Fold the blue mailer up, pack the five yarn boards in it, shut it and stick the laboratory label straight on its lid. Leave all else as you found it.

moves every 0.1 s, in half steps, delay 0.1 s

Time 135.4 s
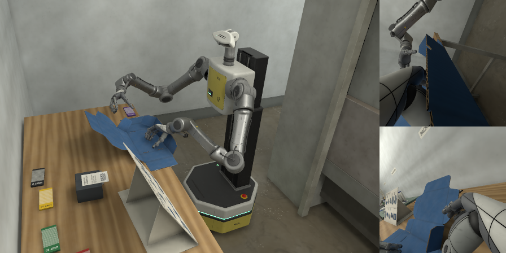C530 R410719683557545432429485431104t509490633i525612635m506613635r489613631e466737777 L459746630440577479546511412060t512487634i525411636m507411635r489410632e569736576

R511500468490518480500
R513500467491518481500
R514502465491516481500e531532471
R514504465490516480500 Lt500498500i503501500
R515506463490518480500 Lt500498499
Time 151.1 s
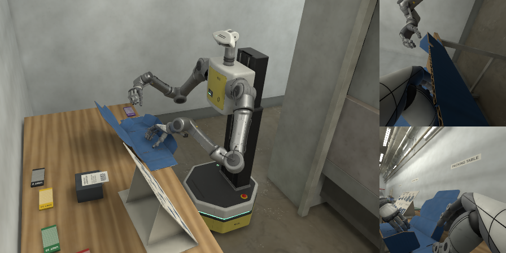C530 R429722708527560425456438435030t515527634i524574635m506574635r489575631e492747798 L458746630440577479546511412059t512487634i525412635m507411635r489410632e568736577

R510518516503494528500
R511520514501494527500
R510520511501492527500
R511522510503492526500
R511524510503492526500
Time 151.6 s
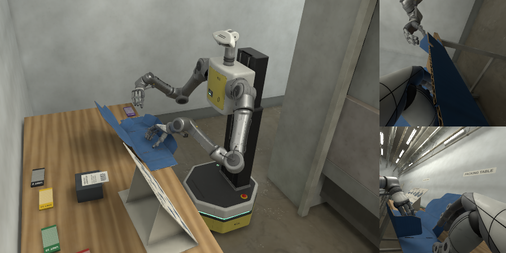C530 R431728712516566427477430432030t515527634i524574635m506574635r489575631e496749799 L458746630440577479546511412059t512487634i525411635m507411635r489410632e568736577

R512524508503492528500
R510524507503492528500
R509528504502494523500 Lt501494501
R510532502502494519500
R509546500501496512500
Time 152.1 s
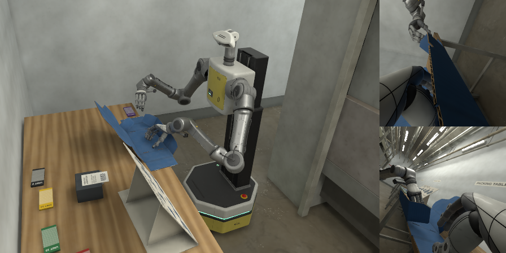C530 R433735714504570429498429430030t515527634i524574635m506574635r489575631e500751799 L459746630440577478546511412059t512487634i525411635m507411635r489410632e568736577

R507556499
R505550498e522516486
R504538497 Lt501495499
R502520496 Li502504501
hold
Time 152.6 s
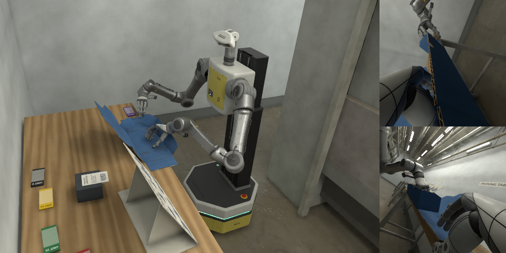C530 R434747714502570429501429430030t515527634i524574635m506574635r489575631e505754797 L458746630440577478546511412059t512487634i525411635m507411635r489410632e568736577

R502500501
hold
R501500498 Li503503500
R499500493
R500500487
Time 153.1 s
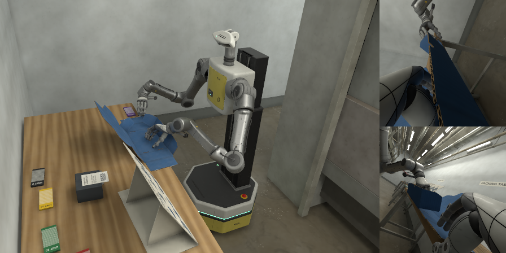C530 R434747713502571429501429429030t515527634i524574635m506574635r489575631e506754797 L459746630440577479546512412059t512487634i525412636m507411635r489410632e569736576

R500500480
R500500476
R500502476 Li503503500
R501502478 Lt501495500
R501502483
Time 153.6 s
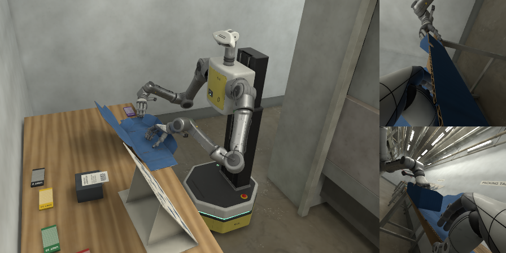C530 R434748708503571429501429429030t515527634i524574635m506574635r489575631e504755794 L459746630440577479546511412059t512487634i525412636m507411635r489410632e569736576

R501500487
R501492494 Li503503500
R501480498
R501470498t500501500 Lt501496500
R501464498502500501500
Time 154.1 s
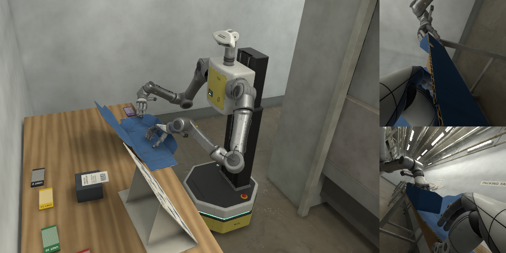C530 R434746706502571429501429429031t515527634i524574635m506574635r489575631e504755793 L458746630440577479546511412059t512487634i525411635m507411635r489410632e569736577

R501460498 Li502503500
R500458496
R499460493
R501460489
R500462487
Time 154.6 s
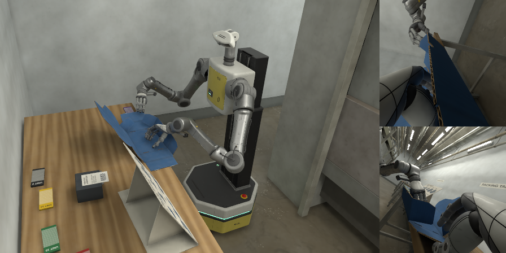C530 R434735705502571430502430429030t515527634i524574635m506574635r489575631e499753795 L458746630440577479546511412059t512487634i525412635m507411635r489410632e568736577

R501462483
R500462480t500502500
R501464478 Li503502500
R505466476e482498481
R506466474t500503500e483500479
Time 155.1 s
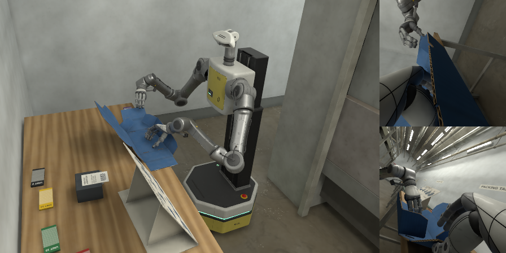C530 R434726700502571430502430429031t515526634i524574635m506574635r489575631e493751793 L458746630440577479546511412059t512487634i525411635m507411635r489410632e568736577

R506468474e482498483
R506468474e480496486
R508472473t501503499
R509474471
R512474470 Lt501497500
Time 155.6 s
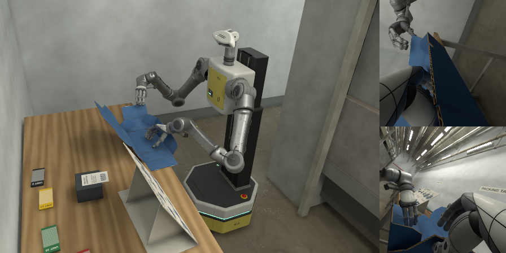C530 R436719694502571430501430429030t515527635i524574635m506574635r489575631e488750789 L458746630440577478546511412059t512487634i525411635m507411635r489410632e568736577

R514476469
R514478469
R513480473
R510486478
R508490484
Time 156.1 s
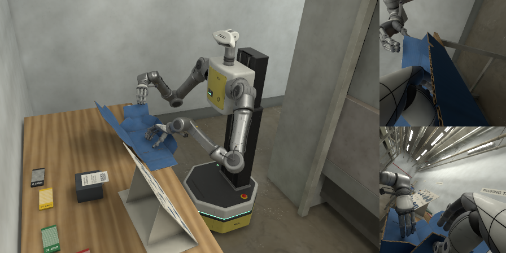C530 R439712686502571430501430429029t515528634i524574635m506574635r489575631e484749785 L458746630440577479546511412059t512487634i525411635m507411635r489410632e568736577

hold
R504498497t500501500
hold
R501500498
Li503503501
hold
R503498495
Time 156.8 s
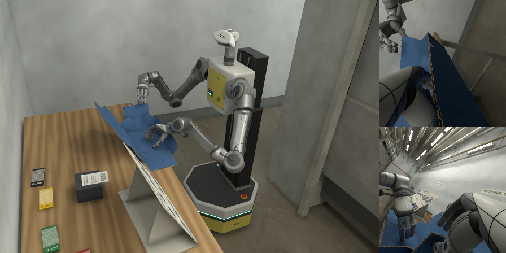C530 R440712685502571430502430429030t515528634i524574635m506574635r489575631e483749783 L458746630440577479546511412059t512487634i525411635m507411635r489410632e569736577

R503494488
R506490478
R508488468497500501500
R511488463
R513492462
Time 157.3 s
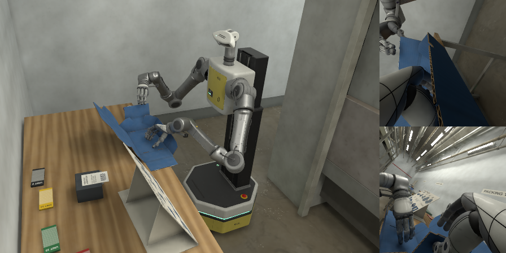C530 R441710681502571429502429429030t515528634i524574635m506574635r489575631e482749780 L458746630440577479546512412059t512487634i525412636m507411635r489410632e569736577

R514494465t500501500e498508466 Li503502500
R517498464 Lt500497501
R520500463
R519500465
R519500465
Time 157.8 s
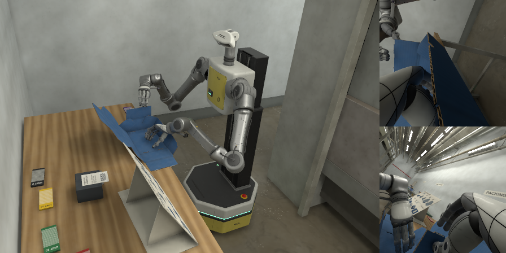C530 R444709672502571429502429429030t515528634i524574635m506574635r489575631e481750772 L459746630440577479546511412059t512487634i525412636m507411635r489410632e569736577

R519500465 Lt500498500
R519502465
R516506470 Lt500498499
R514508475 Li502502500
R511508481
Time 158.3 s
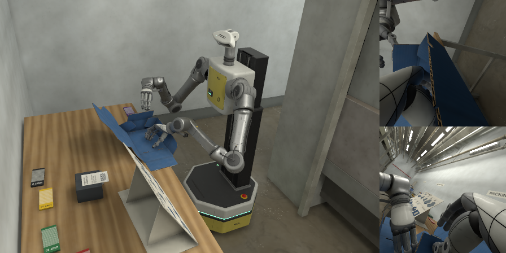C530 R449710662502571429502429429030t515527634i524574635m506574635r489575631e481752766 L459746630440577478546511412059t512486634i525412636m507411635r489410632e568736577

R508504488 Lt500498500
hold
hold
hold
R503504493 Li503501500
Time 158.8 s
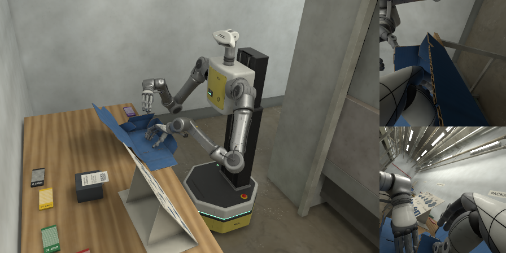C530 R450711660502571429502429429030t515527634i524574635m506574635r489575631e482753764 L458746630440577479546511412059t512487634i525412635m507411635r489410632e569736577

R506508487t500502499
R508508484e511510481
R508508484
R508508484
R506508487
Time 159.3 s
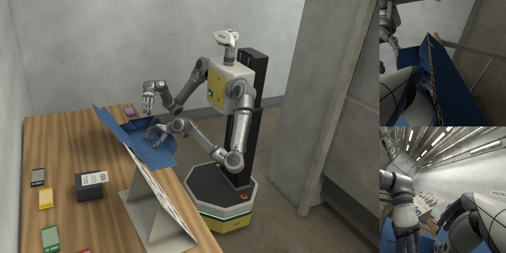C530 R452712657502571429502429429030t515528634i524574635m506574635r489575631e484754761 L458746630440577479546511412059t513487634i525411635m507411635r489410632e568736577

R500500500
R492490516
R483484532t500501501
R476484542t500500501 Lt500499500
R474486547t500498501
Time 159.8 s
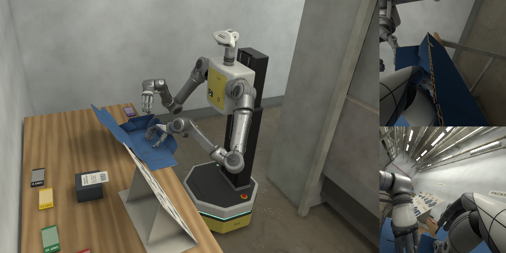C530 R450711660502570429502429430028t515530634i524574635m506574635r489575631e483753763 L459746630440577479546511412059t513486634i525411635m507411635r489410632e568736577

R475492548 Li502502501
R478496547t500498500e496492536
R475498548t500498500e499494535 Lt500499501
R473500549e500492538
R473504549
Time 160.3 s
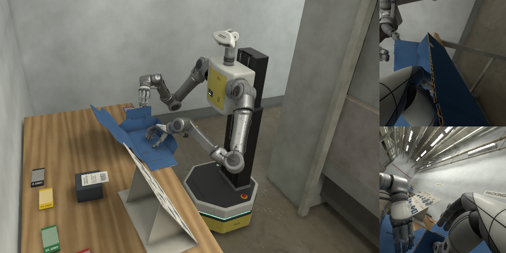C530 R443709673502570429502429430030t515528634i524574635m506574635r489575631e481750773 L459746630440577479546511412059t512487634i525412636m507411635r489410632e569736576

R475510548
R476516546 Li503501500
R477518544
R475522544
R479530541 Lt500500499
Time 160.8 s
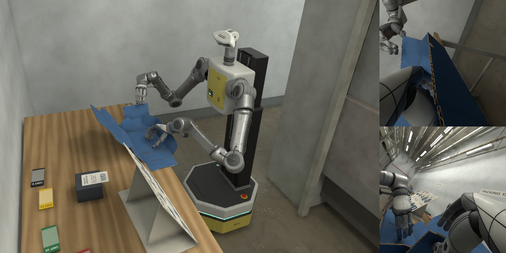C530 R437712686502570429502429430030t515527634i524574635m506574635r489575631e483749783 L459746630440577479546511412059t512487635i525412636m507411635r489410632e568736577

R481534540
R481528540e516502518
R477516544e509498518
R474502547
R471492548
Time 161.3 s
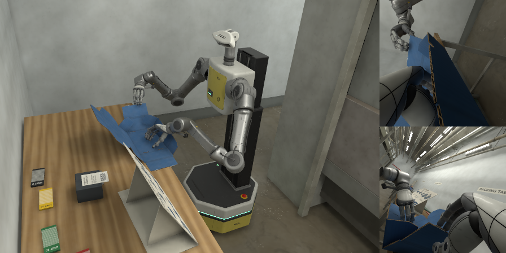C530 R431719697502570429502429430030t515527634i524574635m506574635r489575631e487749789 L458746630440577479545512412059t512487633i525412635m507411635r489410632e569736577

R478486532506498501500 Lt500499501i503500500
R485484513511494501500
R492480498514490502500
R494476493515490500500
R498474490515490500500
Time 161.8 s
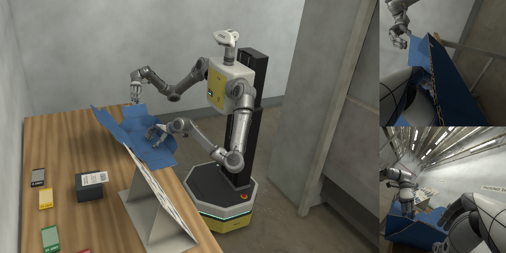C530 R427715703505575434506434425030t515527634i524574635m506574635r489575631e481742794 L458746630440577478546511412059t512487634i525412635m507411635r489410632e568736577

R499476488514490502500
R501480489510492502500
R502484492508494502500
hold
R501496498
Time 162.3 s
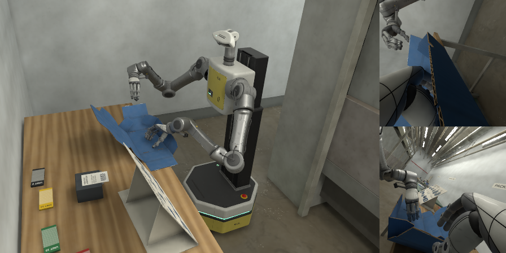C530 R426710701508582443512442419030t515527634i524574635m506574635r489575631e471734793 L458746630440577478546511412059t512487634i525412635m507411635r489410632e568736577

hold
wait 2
R502496492503498499500t500499500i500502500m500502500r500502500 L501502494502498492500i503500501
R502492486506498501500t499495500i500505500m500505500r500505500 L502484492502494486500
R503490479510496502500t499492500i500508500m500508500r500508500 L500460491502492481500
R507488475512494503500t498490500i500510500m500510500r500510500 L502440492503488479500t500501500i500501500
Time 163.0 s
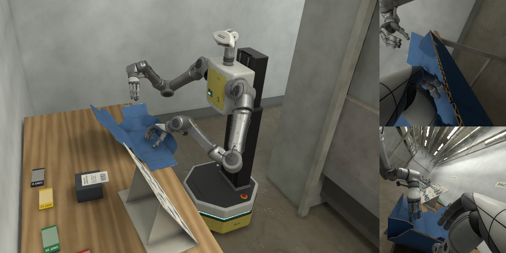C530 R426710699509583446513445418037t514524634i524577635m506578635r489578631e469732793 L459745629446581478549509413059t512486634i527411636m507411635r489410632e566734575

R508486473514492504500t498490500i500510500m500510500r500510500 L502442490508486482500i498500499
R506490472514494502500m500506500 L502452486513484486500i497500499
R507492470514494502500r500503500 L502460481514484489500
R510494469514494504500 L499462478516482490500
R511494468514494504500 L497464474516482490500
